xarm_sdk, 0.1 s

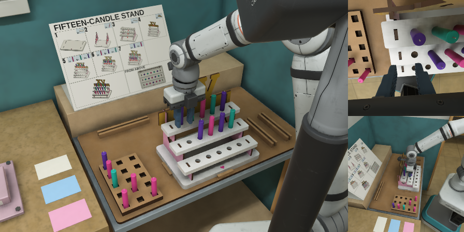R 432 239 995, 1 0 -100, 40 -91 1, 29. Base. Camera -337 339 1609, 79 -7 -61, -8 -100 1
arm.set_servo_cartesian([431.9, 239.0, 995.5, 179.6, -0.3, 23.8])
arm.set_gripper_position(227)
base.move(0.0, 0.0, 0.0)

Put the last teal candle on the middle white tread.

arm.set_servo_cartesian([413.7, 287.0, 978.3, 179.9, -0.3, 23.8])
